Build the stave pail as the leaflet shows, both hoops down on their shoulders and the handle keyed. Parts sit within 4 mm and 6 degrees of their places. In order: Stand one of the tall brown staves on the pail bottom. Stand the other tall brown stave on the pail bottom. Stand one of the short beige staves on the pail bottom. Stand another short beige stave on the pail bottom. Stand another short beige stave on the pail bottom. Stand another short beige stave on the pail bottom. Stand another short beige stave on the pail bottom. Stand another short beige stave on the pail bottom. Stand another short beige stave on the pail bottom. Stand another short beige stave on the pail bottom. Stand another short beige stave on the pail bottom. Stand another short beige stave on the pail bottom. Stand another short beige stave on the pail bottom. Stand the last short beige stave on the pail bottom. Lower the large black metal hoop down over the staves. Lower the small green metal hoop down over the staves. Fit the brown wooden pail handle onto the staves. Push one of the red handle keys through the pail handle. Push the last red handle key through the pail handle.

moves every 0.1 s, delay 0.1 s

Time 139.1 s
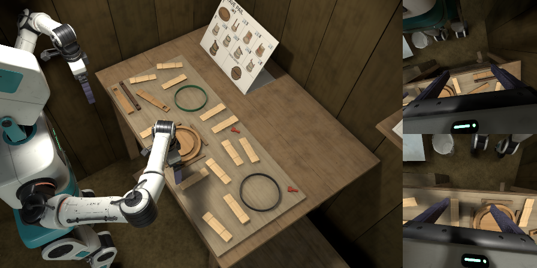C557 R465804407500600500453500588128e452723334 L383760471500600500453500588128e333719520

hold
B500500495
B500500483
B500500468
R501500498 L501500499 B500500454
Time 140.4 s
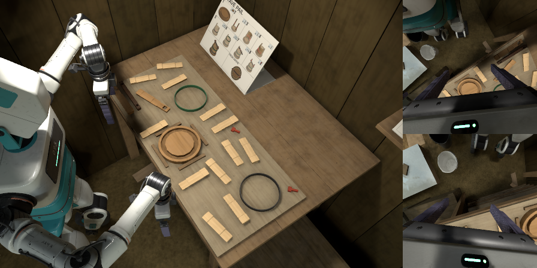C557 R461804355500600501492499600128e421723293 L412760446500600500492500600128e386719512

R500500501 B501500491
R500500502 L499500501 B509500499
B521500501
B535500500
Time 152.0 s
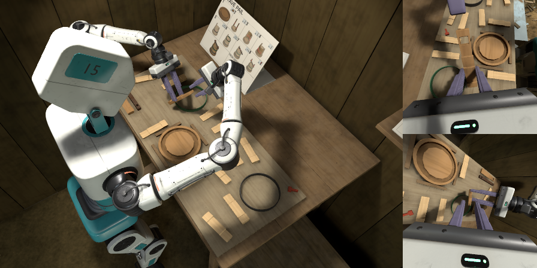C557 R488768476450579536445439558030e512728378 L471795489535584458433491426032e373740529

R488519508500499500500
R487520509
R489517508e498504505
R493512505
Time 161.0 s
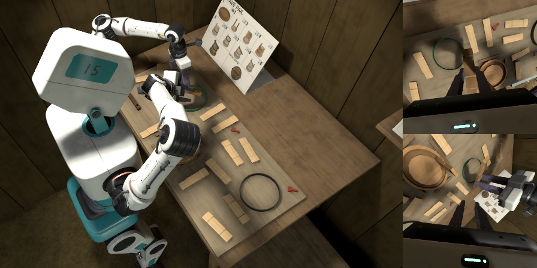C557 R484757462539574555515436575029e480678360 L483781490511598486548483414032e405727523

R512492501515510501500e505502492 L533488494503483504500
R512492501515509502500 L533488495503483504500
R510493501514508502500 L533487495503482503500
R507495500511506502500 L532487495503483503500
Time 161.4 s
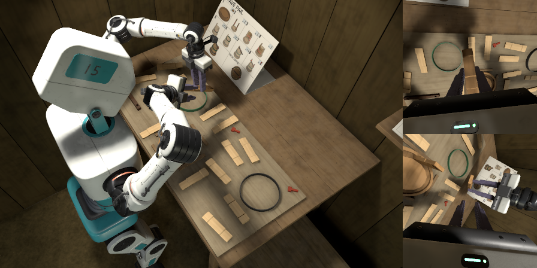C557 R489754463546562564526422556029e482679357 L498776488507599493571490430032e421722512

R505497500506504501500 L527490496503486502500
R503499500503502500500 L521492496503489501500
L513495498502493501500
L506497500501496500500
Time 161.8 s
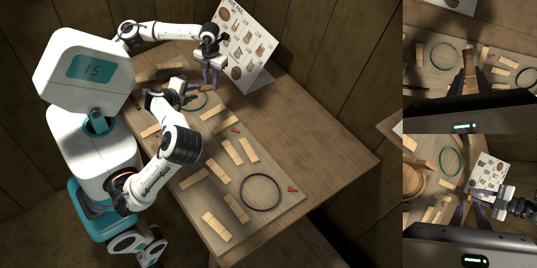C557 R491753463548558566529418550029e482679356 L507772486505600498582495443032e431719502

L502499500
hold
L500500500
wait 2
R504505506
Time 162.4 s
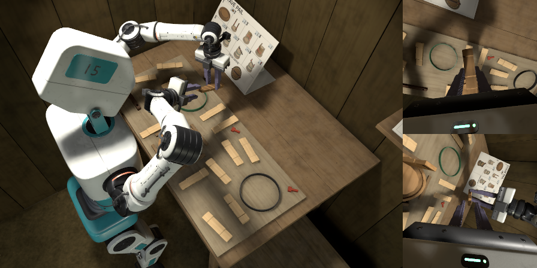C557 R491753463548558566529418550029e482679356 L508772486505600498583495444032e432719501

R508510512
R511514515501500500500
R511515516501500499500
R509513513501500499500e504506516
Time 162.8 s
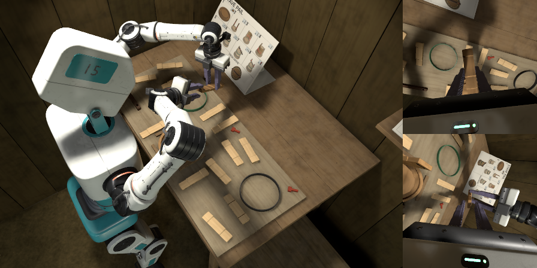C557 R494757468549557566529418550029e486682363 L508772486505600498583495444032e432719502

R506508510
R503504505
hold
hold
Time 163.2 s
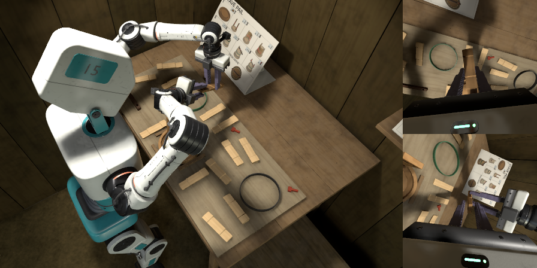C557 R497761471549556567528418549029e486684366 L508772486505600498583495444032e432719501

R500500500500500500470
hold
R500500500
hold
hold
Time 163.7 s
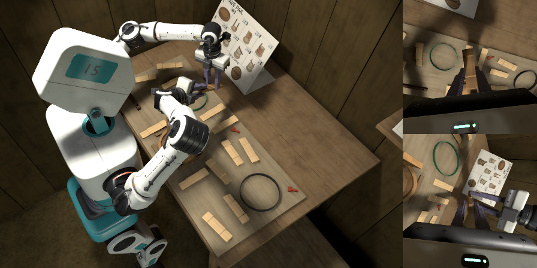C557 R497761471549557566528418549010e486684366 L508772486505600498583495444032e432719501

hold
L500501500500500500516
hold
hold
hold
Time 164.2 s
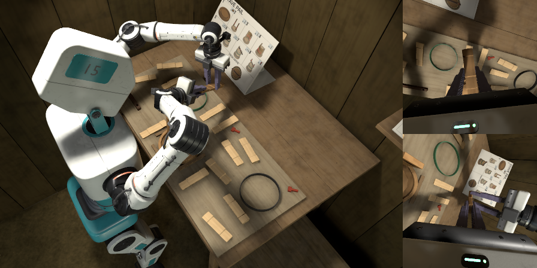C557 R497761471549557566528418549010e486684366 L508772486505600499583495444043e432719501

hold
hold
L500498500
L500492500
L499485500500501500500
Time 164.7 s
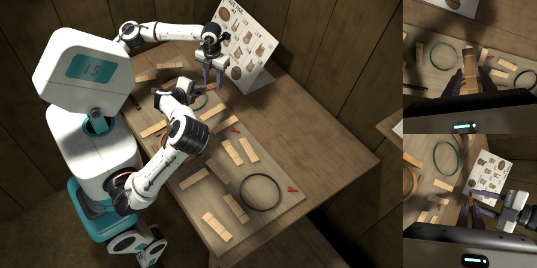C557 R497761471549556567528418549010e486684366 L508771486505600499583495444048e432718501

L497481500499506501500
L494482501499511502500
R499500498501502504500 L491491502499515502500
R498501495501505509500 L489499503499517502491
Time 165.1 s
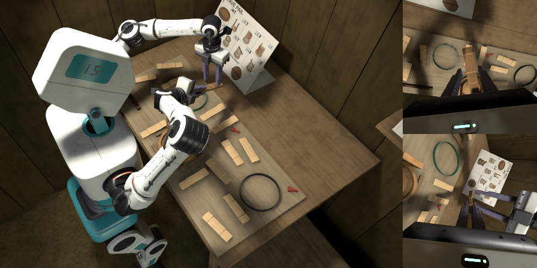C557 R497761471549557566529418549010e487684366 L506764486503600497576496435048e431716500

R497502492501508513500 L488502503499518502500
R497503489501510515500 L487503503498519502500
R496503488501511515500 L487503503498519502500
R496503488500511515500 L488503502498519502500
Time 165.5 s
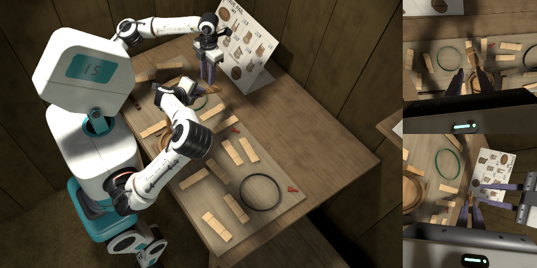C557 R495762467545565561551425542010e489685362 L500765488499600495554496416039e429718504

R496502488500512515500e501499493 L488503501497519502500
R496502488500512514500 L488503501497519502500
R496502487500513513500 L487503502497519502500
R496503487500513513500 L487503501497519502500e493497504
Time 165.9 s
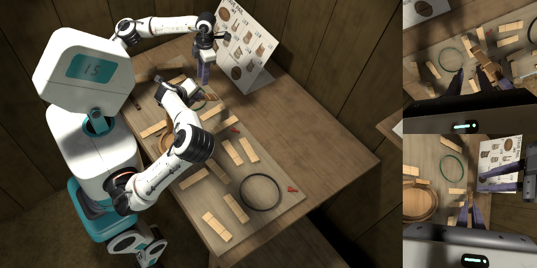C557 R493763462540574554573439530010e490685359 L495766489494600492527494404039e427719506

R496503488500513513500 L487503500497518502500e492493503
R495502488499513513500 L487502500496518501500e493498505
R495502488499514513500 L488502500496519501500e494500505
R496502488499514513500 L488503500496519501500e494496503
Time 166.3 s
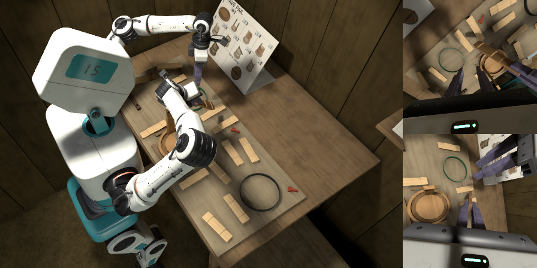C557 R491764456534582546589456514010e491686357 L489768489489599489499489401039e424718508

R496502487499514512500 L487503499496518501500e493498504
R496502487498514511500 L487503499495518501500e494502505
R496501488497515511500 L487503499495518501500e494498504
R495502488497515511500 L488503499495518500500e493497504
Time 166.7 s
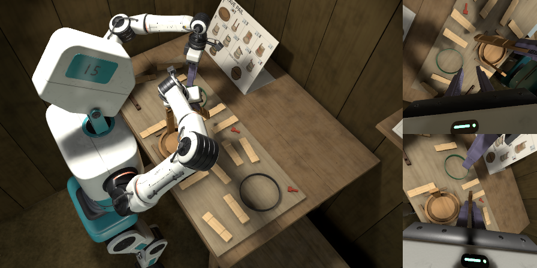C557 R489765451527589537596473494010e492686356 L483769489484598486471482406039e421717510

R495502487498515510500 L488502498495519500500e494501504
R496502487497516509500 L487502498495519500500e494501504
R496501488497516509500 L487503497494518500500e494497503
R495501488496516509500 L488503497494518500500e495499503
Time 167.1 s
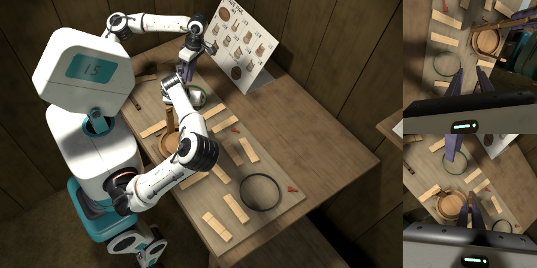C557 R487766445520594528595488471010e492686355 L478770488480597484445475420039e418716512

R495502487496516509500 L488503497494518500500e496504504
R496502487496516508500 L488503497494518500500e495501503
R496501487496516508500 L488503496494517500500e495497502
R495501487495516508500 L488502495493517499500e496499503
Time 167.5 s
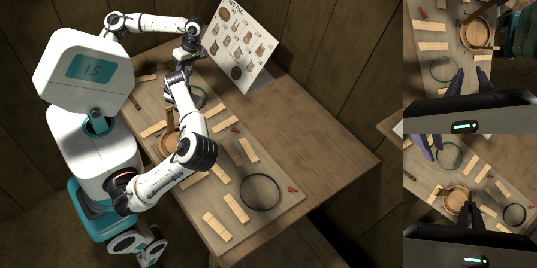C557 R485766439513597518586498449010e491686355 L472772487475595481426469441039e416717514

R496501487495517507500 L488502495493518499500
R496501488494517506500 L488503496493518499500
R495501487494517506500 L489503495493518499500e496500502
R495502488494516505500 L489503495492517499500e496497501
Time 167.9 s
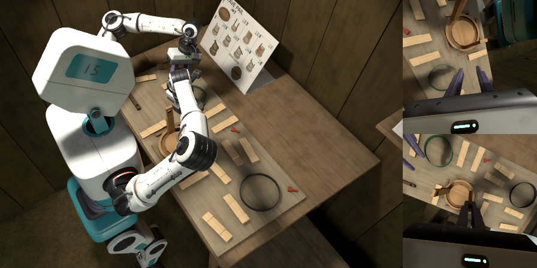C557 R483767434505600507569502428010e491685356 L467773485471593479412465467039e414718515

R497508490495513504500 L489502494492517499500
R498515493496511503500 L489503494492517499500
R499516497498506502500 L489503493492517499500
R499513499 L489502493492517499500e497501502
